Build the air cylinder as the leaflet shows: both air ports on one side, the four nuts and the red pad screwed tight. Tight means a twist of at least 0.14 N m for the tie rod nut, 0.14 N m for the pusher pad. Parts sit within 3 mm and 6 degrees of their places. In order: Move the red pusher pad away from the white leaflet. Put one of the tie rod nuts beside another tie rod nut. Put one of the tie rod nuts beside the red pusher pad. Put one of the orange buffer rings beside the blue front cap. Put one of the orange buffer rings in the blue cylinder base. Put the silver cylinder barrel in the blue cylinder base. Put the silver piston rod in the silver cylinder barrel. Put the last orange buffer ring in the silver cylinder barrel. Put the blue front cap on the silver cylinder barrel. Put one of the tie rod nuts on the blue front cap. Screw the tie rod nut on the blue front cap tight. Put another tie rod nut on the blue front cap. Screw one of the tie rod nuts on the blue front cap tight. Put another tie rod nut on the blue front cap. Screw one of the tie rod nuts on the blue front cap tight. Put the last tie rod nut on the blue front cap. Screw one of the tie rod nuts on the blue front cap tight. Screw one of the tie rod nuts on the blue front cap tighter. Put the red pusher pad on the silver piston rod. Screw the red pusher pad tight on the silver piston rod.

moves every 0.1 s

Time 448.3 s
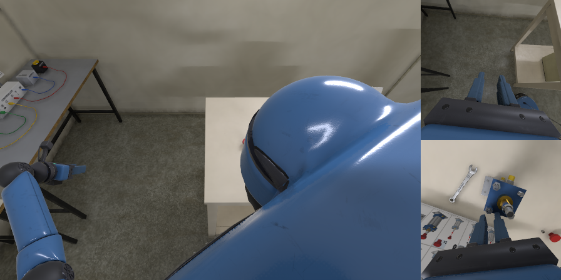C552 R637681392502600502416503446018e581616334 L372670347509582556599500484031e416627251 E452552

R503500486498468502500
R503500491498482502500
R501500497
hold
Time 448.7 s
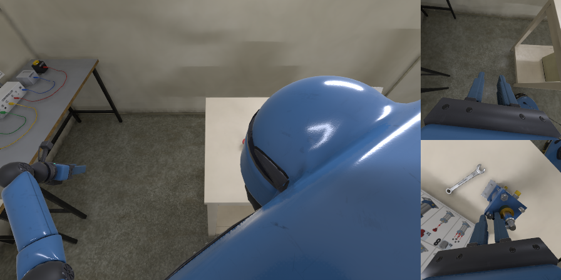C552 R638681389500600500430500429018e581617333 L372670347509582556599500484031e415627251 E452552

R500500499
R500500499500500500482
hold
hold
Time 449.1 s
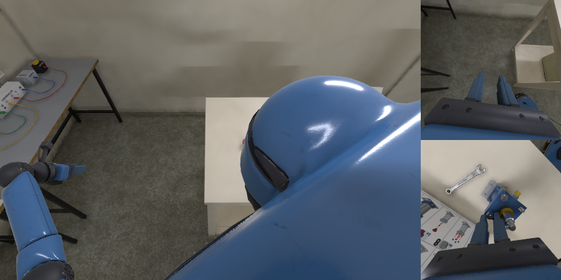C552 R638681389500600500430500429013e581617332 L372670347509582556599500484031e416627251 E452552

hold
hold
hold
R500499499500504500500
R502500500500525500500
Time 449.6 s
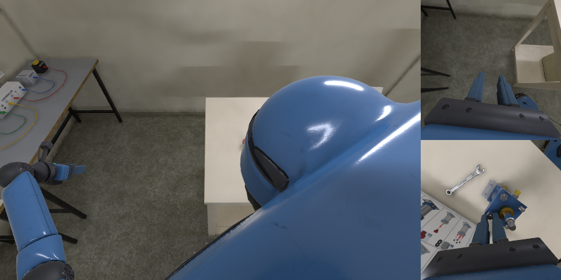C552 R638681389500600500428500430012e581617332 L372670347509582556599500484031e416627251 E452552

R503500501500547500500
R504500500500557500500
R504500499500559500500
R504500498500558500500
